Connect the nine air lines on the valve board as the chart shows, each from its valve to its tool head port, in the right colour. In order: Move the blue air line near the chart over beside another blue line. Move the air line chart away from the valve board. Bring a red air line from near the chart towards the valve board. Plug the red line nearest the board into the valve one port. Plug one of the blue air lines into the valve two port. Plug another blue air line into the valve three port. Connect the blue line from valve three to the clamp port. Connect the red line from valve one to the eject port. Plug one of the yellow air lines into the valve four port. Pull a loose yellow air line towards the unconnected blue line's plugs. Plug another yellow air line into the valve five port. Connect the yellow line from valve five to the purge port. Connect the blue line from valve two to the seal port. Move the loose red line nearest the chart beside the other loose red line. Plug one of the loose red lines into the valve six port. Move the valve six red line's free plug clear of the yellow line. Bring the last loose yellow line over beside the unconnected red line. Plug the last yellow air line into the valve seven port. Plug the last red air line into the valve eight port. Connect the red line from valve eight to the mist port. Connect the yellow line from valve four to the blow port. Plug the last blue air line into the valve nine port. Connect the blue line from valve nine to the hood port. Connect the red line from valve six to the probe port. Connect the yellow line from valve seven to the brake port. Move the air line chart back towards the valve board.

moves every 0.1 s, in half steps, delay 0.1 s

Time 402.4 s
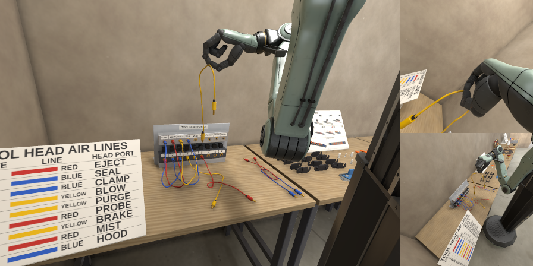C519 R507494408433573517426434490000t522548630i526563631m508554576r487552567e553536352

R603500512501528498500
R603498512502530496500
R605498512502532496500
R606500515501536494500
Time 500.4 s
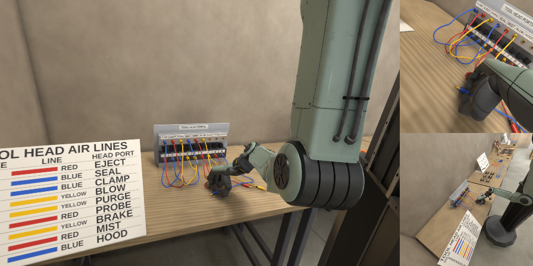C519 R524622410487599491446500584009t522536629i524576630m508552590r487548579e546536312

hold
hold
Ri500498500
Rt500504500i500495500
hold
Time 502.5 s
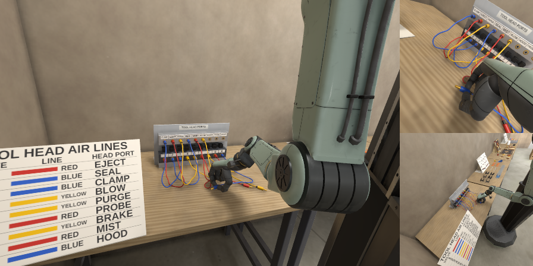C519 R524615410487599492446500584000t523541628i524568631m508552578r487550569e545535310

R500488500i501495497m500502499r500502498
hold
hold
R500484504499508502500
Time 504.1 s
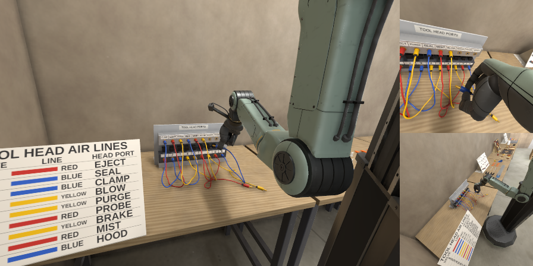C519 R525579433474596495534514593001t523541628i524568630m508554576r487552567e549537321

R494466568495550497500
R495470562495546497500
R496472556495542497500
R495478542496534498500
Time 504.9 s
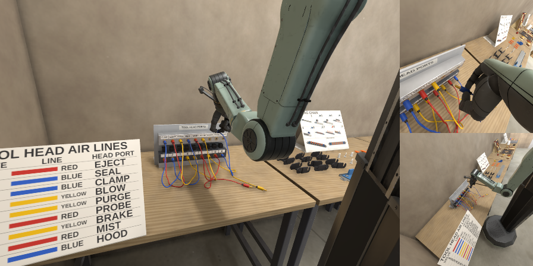C519 R524569453476597503576517562001t523541628i524568630m508554576r487552567e542536351

hold
R500500500
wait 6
R499502502500502500500
R499512506498508504500
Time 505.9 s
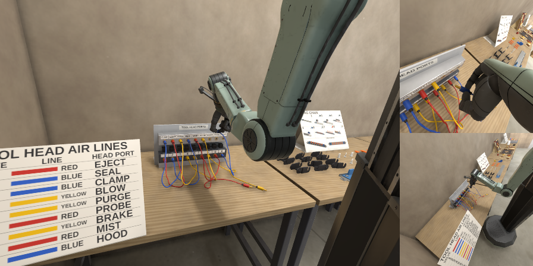C519 R524569453476597503576517562001t523541628i524568630m508554576r487552567e542536351

R499524515495514506500
R500540524490524506500
R496552531489532510500
R493556534488536512500
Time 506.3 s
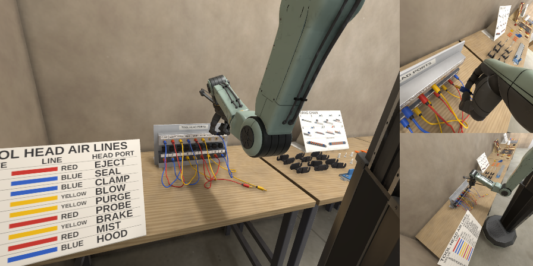C519 R523574456472596502582523553001t523541628i524568630m508554576r487552567e540535356

R491554533489536510500
R488540525490530506500
R488524516493522505500
R489510513496512503500t500505499i501494497
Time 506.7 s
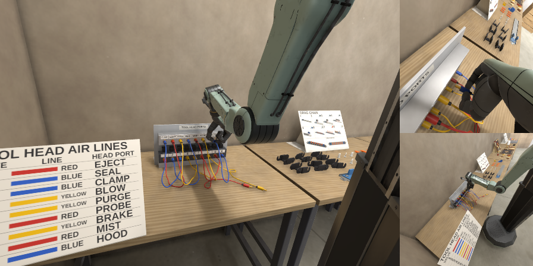C519 R521586463465594501590533527001t523541628i524568630m508554576r487552567e538531367

R495502511
R497500507
R499500502500500500500
hold
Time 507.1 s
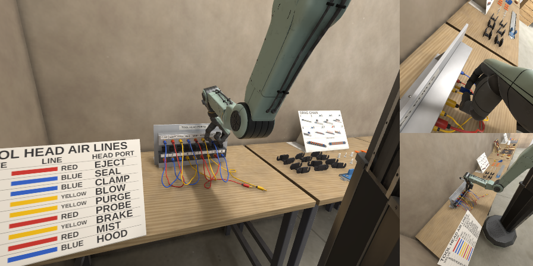C519 R519587466464593502591535522001t522541629i525568630m508554576r487552567e536530371

hold
hold
R499498502
R499498506
R498500508
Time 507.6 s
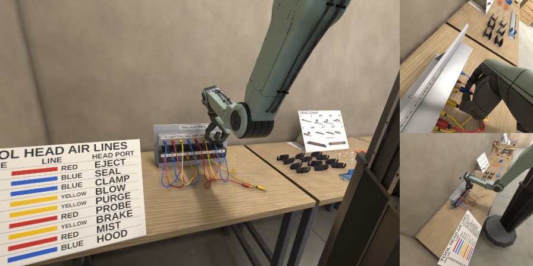C519 R519587466464593502591535522001t522541629i525568630m508554576r487552567e536530371

R499500506
R497500505
R497500505
hold
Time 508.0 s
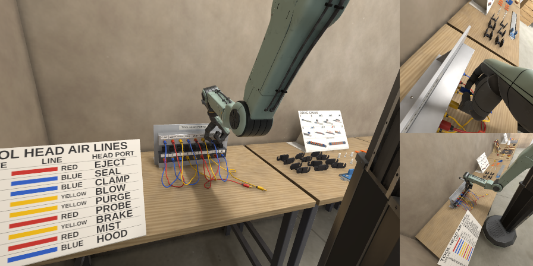C519 R519587467464593501591535522001t522541629i525568630m508554576r487552567e536529373

hold
hold
R498498504t502510495i502491495m500499501r500499502
R497498505t503517491i503485490
R497498507t503519490i504482489r500499501
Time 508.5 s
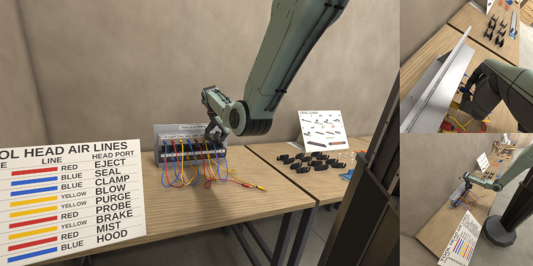C519 R519587468464593502591535522001t522541629i525568630m508554576r487552567e536529373

R494498508503498499500t503519490i503481488m500501500
R493498510m500501499r500500499
R493498510t504518491
R494498508
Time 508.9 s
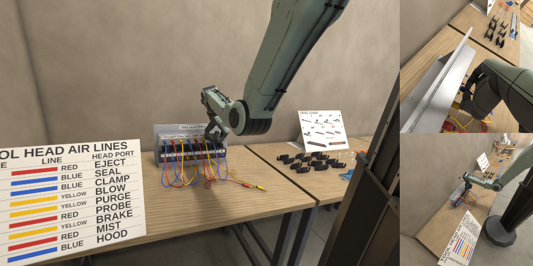C519 R518587469464593502591534522000t522543628i525568630m508554577r487551568e535529374

R494498508
R493498510
R492498512
R491498514
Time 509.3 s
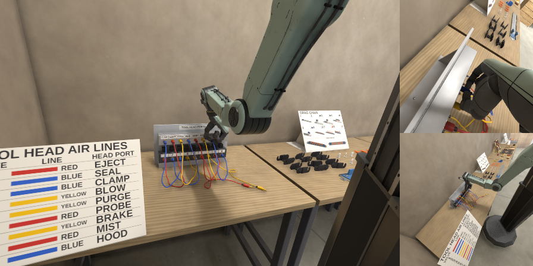C519 R518587469464593502591534522000t522543628i525568630m508554576r487551568e535528375

R490498515
R490496517
R490496517
R491498514
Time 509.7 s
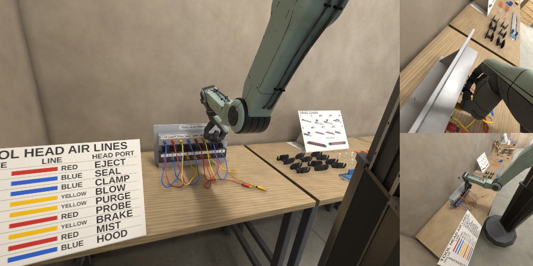C519 R518587471464593502591534522000t522543628i525568630m508554576r487551568e535528376

hold
hold
R497498505t502509496i501489495
R500500500t500499500i500499500
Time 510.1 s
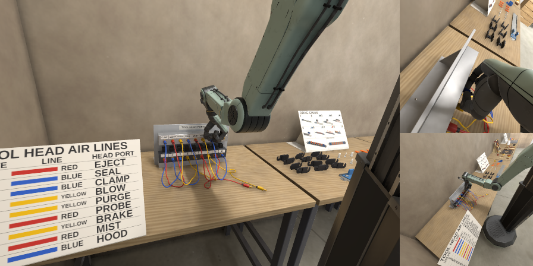C519 R518587471464593502591534522000t521543628i525568630m508554576r487551568e535527376

R501500498i501500500
Ri501501500
Rt500500499
Rt500499499i500501499
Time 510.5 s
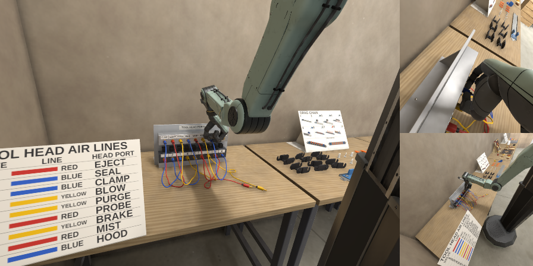C519 R518587471464593503591534523002t521541628i525570631m508554576r487551568e535528375

Rt500495500i499505499m500500501r500500501
R501498498t500493501i498508499m500499506r500498506
R507484495t501495501i498506500m500498509r500497508
R517470488t501499500i499502500m500498509r500498508
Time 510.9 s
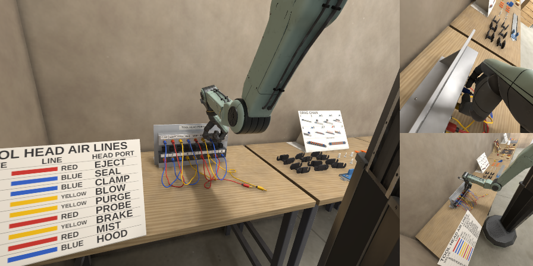C519 R518586470464593502591534523010t521536628i524576630m508553580r487550571e535528375

R523462480t501501500m500500507r500499506
R527460471502498501500r500500504
R538466454505496503500m499500503
R548472437508496502500
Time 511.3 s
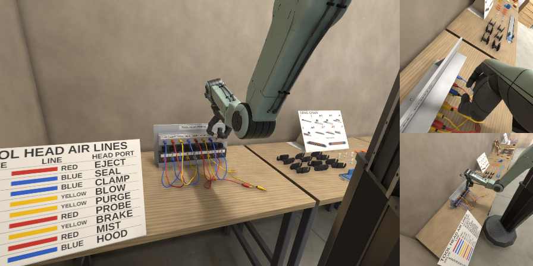C519 R524578465464593504591534524009t522536628i523577630m508553588r487548579e537530371

R542480440506498501500
R530486457504498502500
R514494480
hold
